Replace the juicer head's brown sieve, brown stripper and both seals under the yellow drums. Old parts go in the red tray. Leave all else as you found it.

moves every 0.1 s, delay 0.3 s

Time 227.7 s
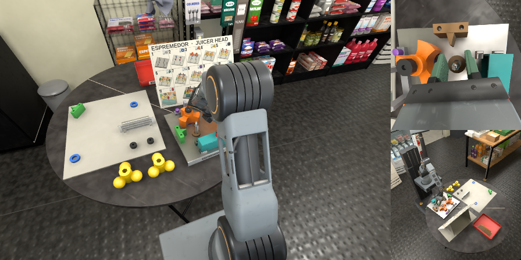C549 R534644399553578533553500415036e522548320 E480549

R500486499
R500487499
R500488500
R500489501
R500493501
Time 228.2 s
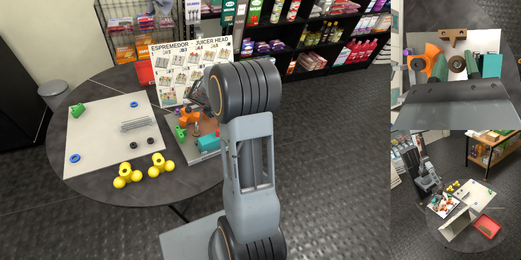C549 R534637399553578533553500415036e523545316 E480549

R500496501
R500497500
R500497500
hold
hold
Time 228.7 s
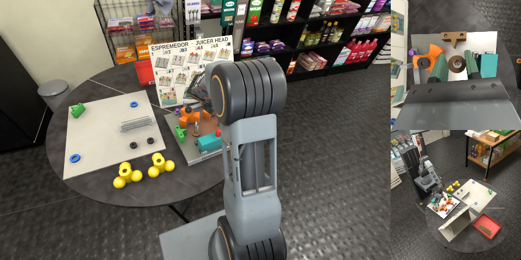C549 R534632399553578533553500415036e523544314 E480549

hold
R502492499
R505483498
R509473496
R514468494500501500500
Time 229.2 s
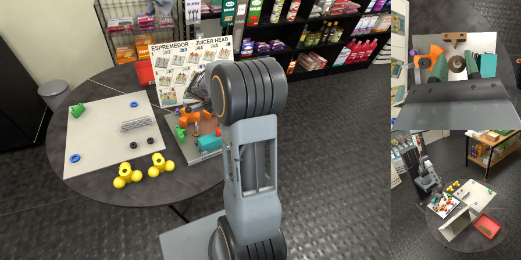C549 R534631399553578533553500415036e523544313 E480549

R523471490500504500500
R531480486500508500500
R537488484500510500500
R539491483500511500500
R540492482500512499500
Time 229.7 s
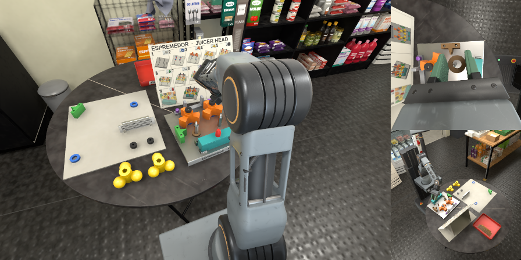C549 R542618396554578531550500413036e527540305 E480549

R540492482500512499500
R539491482500511500500
R538492483500511500500
R538491483500511499500
R538491482499511499500
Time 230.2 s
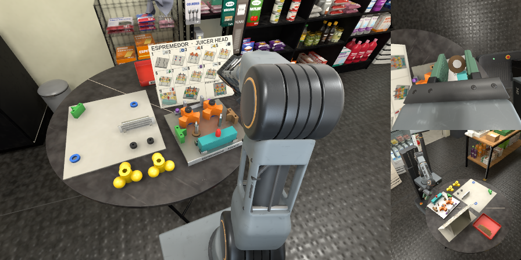C549 R563613386559578519531500405036e532537299 E480549

R539491480500511500500
R538492480500511500500
R534493482500510500500
R528494486500508499500
R521496490500506499500
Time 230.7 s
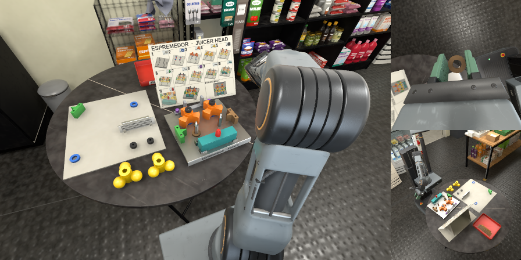C549 R584608376562578507511500401036e536536295 E480549

R515497493500504500500
R510498496499503500500
R506498497
R503500499
hold
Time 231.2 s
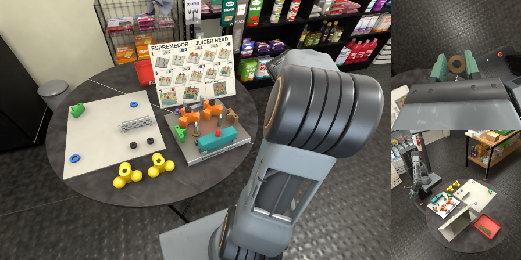C549 R596606370562578500499500400036e538536294 E480549

R500500500
hold
R499500500
B500500502
B500500508
B500500516
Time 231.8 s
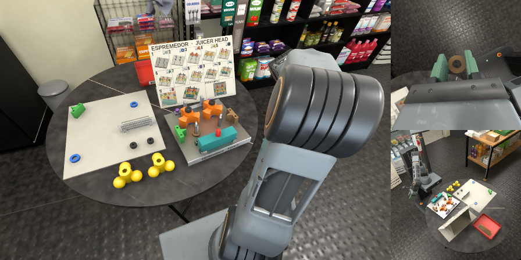C549 R597606369563578499498500400036e539536294 E480549

B500500523
B500500529
B500500535
B500500541
B500500546
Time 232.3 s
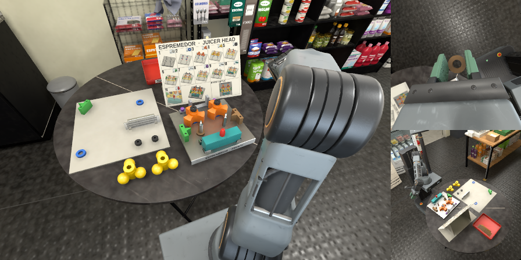C549 R597606369563578499498500400036e539536294 E480549

R499500501 B500500551
B500500556
B500500561
B500500566
B500500570
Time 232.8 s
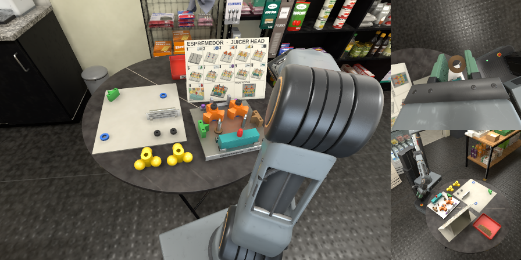C549 R597606369563578499498500400036e539536294 E480549

B500500573
B500500577
B500500580
B500500583
B500500585
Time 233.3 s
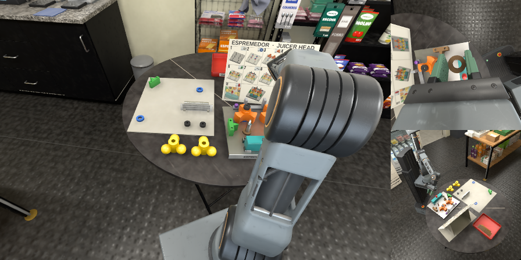C549 R597606369563578499498500400036e539536294 E480549

B500500587
R499500500 B500500588
B500500589
B500500589
B500500588
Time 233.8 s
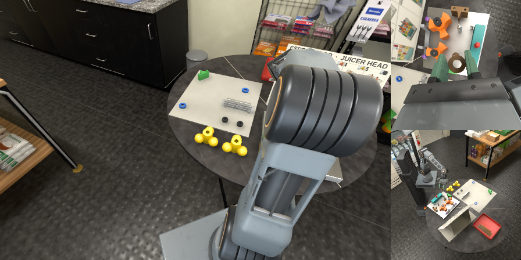C549 R596606369563578499498500400036e540536294 E480549

B500500587
B500500586
B500500585
B500500583
B500500580
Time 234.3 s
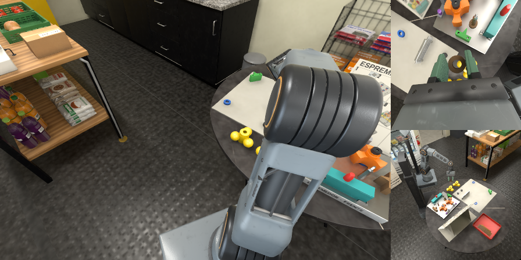C549 R596606369563578499498500400036e540536294 E480549

B500500576
B500500573
B500500569
R501499500 B500500565
B500500559
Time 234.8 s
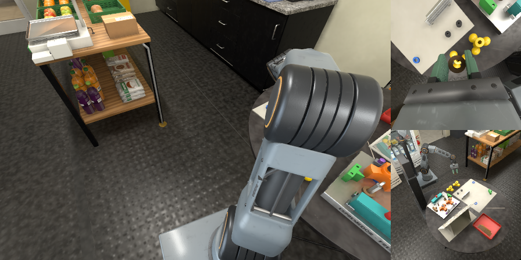C549 R596606369563578499498500400036e539536294 E480549

B500500554
B500500549
B500500544
B500500538
B500500532
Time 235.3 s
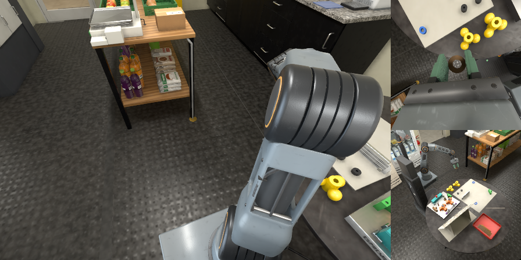C549 R597606369563578499498500400036e539536294 E480549

R501500499 B500500526
B500500520
B500500513
B500500506
hold
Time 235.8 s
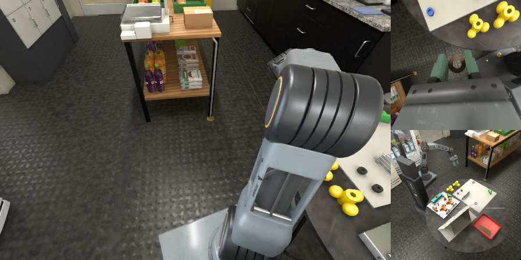C549 R597606369563578499498500400036e539536294 E480549

hold
hold
B503500498
B507500494
B513500490
B518500485
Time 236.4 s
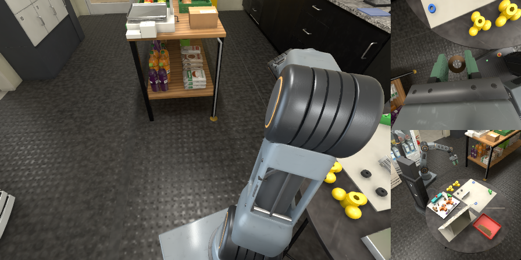C549 R597606369563578499498500400036e539536294 E480549

B523500482
B528499478
B533499475
B538499472
B542499470
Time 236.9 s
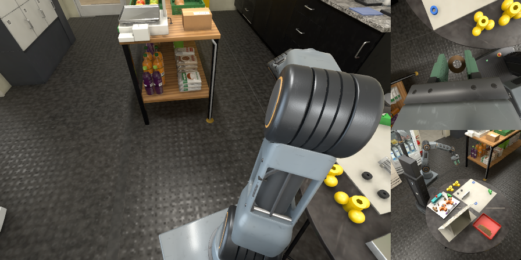C549 R597605369563578499498500400036e539536293 E480549

R501500500 B546498465
B550498462
B554498460
B558498458
B561497454
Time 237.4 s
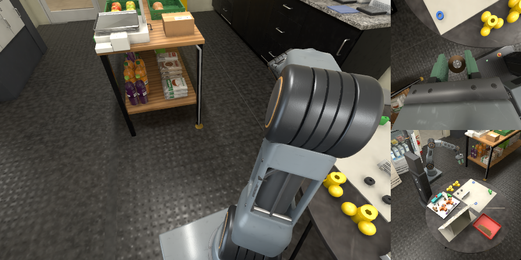C549 R597605369563578499498500400036e539536292 E480549

B564497451
B567497450
B570497449
B572496446
B573496445
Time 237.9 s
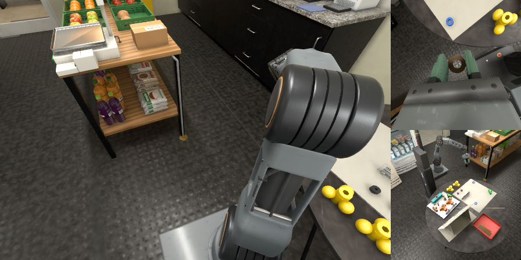C549 R597605369563578499498500400036e539536291 E480549

B574496445
B576496445
B577496443
B577496443
B577495442
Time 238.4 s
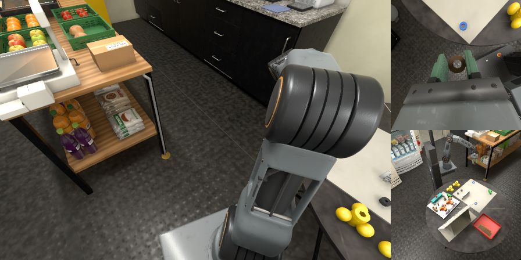C549 R597605369563578499498500400036e539536290 E480549

B577495442
B576496444
B575496447
B574496445
B572496446
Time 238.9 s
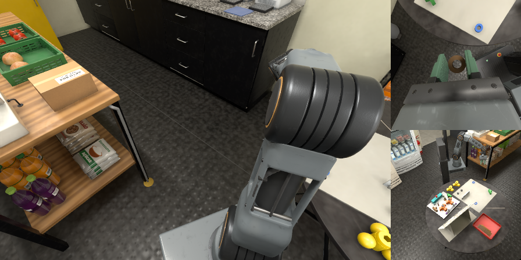C549 R597606369563578499498500400036e539536290 E480549

B570496449
B567496450
B565496452
B562497455
B559497458
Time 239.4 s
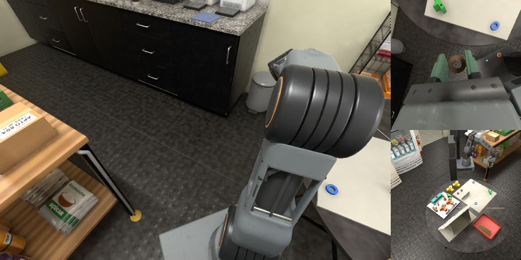C549 R597605369563578499498500400036e539536291 E480549

B555497460
B552497463
B548498468
B543498471
B539498474
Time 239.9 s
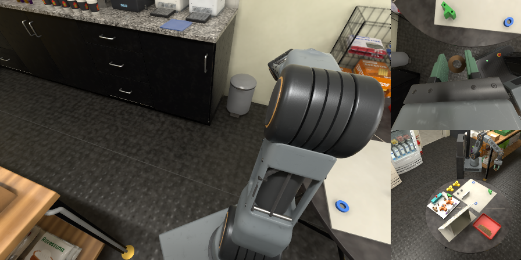C549 R597606369563578499498500400036e539536291 E480549

B534499477
B529499483
R499500500 B524499486
R499500500 B520499489
B515500492
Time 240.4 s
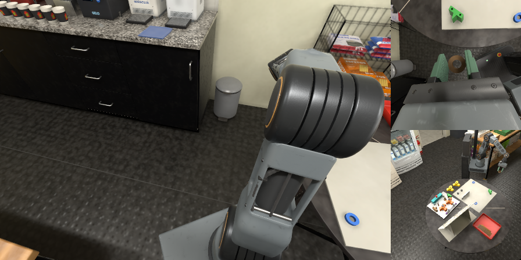C549 R597606369563578499498499400036e539536292 E480549

B510500495
hold
hold
hold
hold
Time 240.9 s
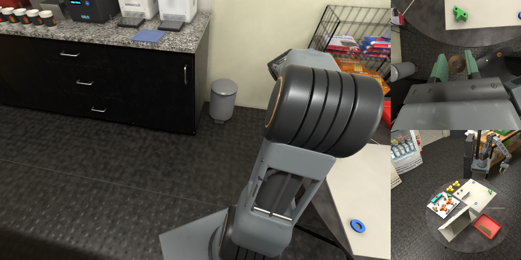C549 R597606369563578499498500400036e539536294 E480549

B500500500 E499500
E486497
E458493
E425487
E399483
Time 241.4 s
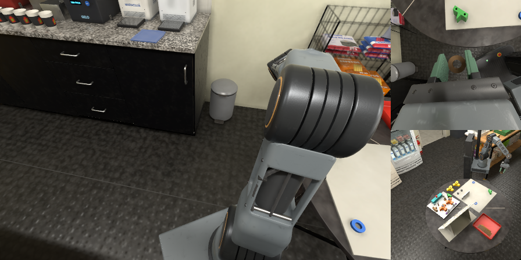C549 R596606369563578499499500400036e538536294 E480549

E391482
E404484
E434489
hold
hold
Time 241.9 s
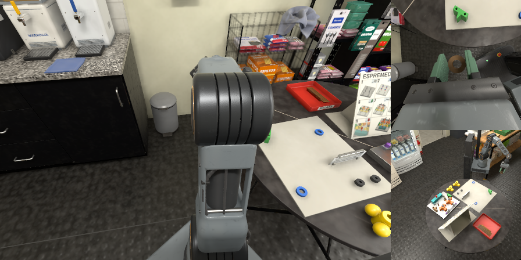C545 R532607395557578525540500408036e510537302 E455545

hold
hold
hold
hold
hold
B502500498
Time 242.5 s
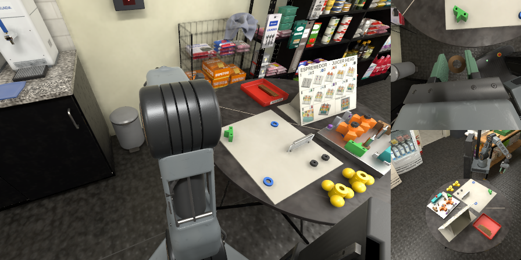C543 R503607397552578534555500417036e498538302 E446543

B506500495
B511500491
B517500487
B522500482
B527500478
B532499475
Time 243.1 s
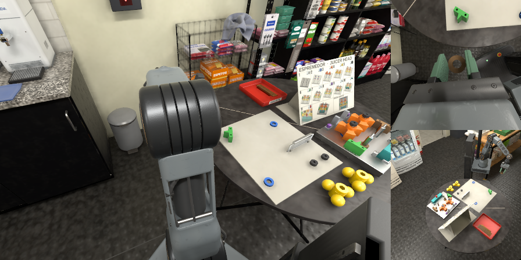C543 R503607397552578534555500417036e498538302 E446543

B537499470
R500500501 B542499467
B546499463
B550498458
B554498453
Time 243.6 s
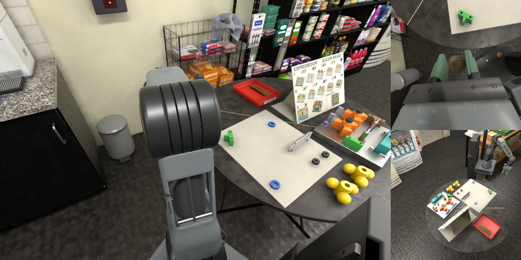C543 R503607397552578534555500417036e499538301 E446543

B558498451
R500500500 B562497449
B565497444
B567497443
B569496442
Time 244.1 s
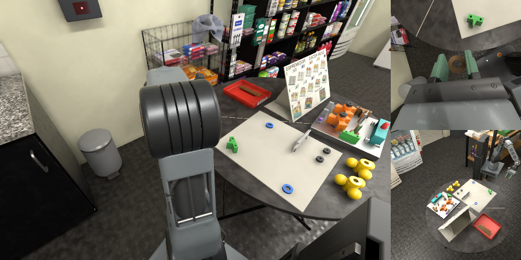C543 R504607397552578534555500417036e500538300 E446543

B572496439
B574496438
B575496438
R501500500 B575495435
B576495435
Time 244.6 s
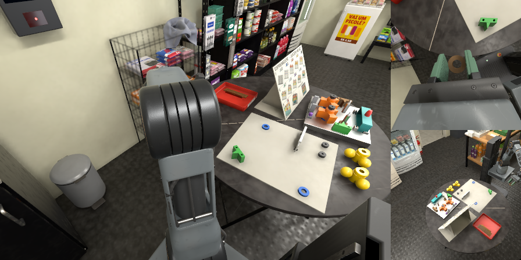C543 R504607397552578534555500417036e500538300 E446543

B577495436
B577495437
B576495436
B575495438
B574495439
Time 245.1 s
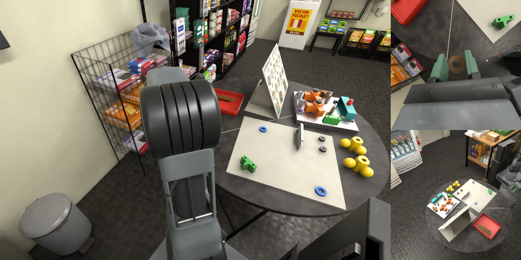C543 R504607397552578534555500417036e501538299 E446543

B573495440
B571496442
B568496445
R500500500 B565496446
B562496448
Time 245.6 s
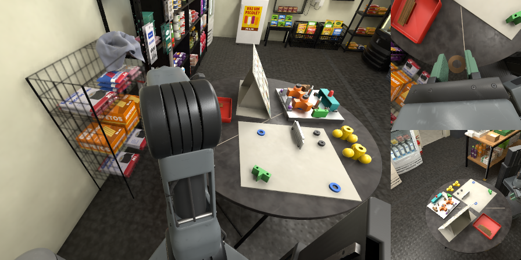C543 R504607397552578534555500417036e500538300 E446543

B559497452
B556497456
B552497459
B548498463
B543498468
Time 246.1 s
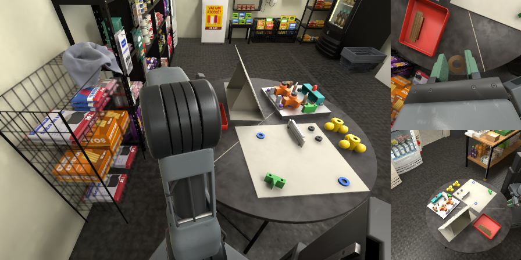C543 R504607397552578534555500417036e500538300 E446543

B539499471
R500500500 B534499474
B529499479
B524499482
B520499487
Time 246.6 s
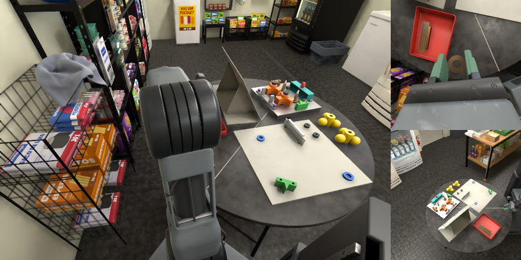C543 R504607397552578534555500417036e499538301 E446543

B514500491
B509500495
R500499499
hold
hold
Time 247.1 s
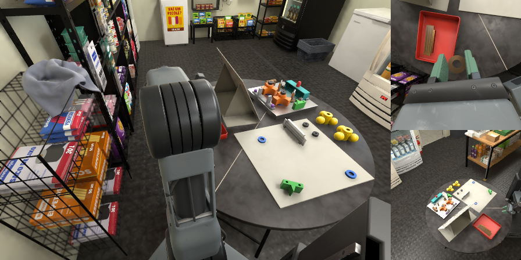C543 R504608397552578534555499417036e498538302 E446543

hold
hold
R504505505500502500500 B500500500
R509511511500504500500
R515518519500506500500
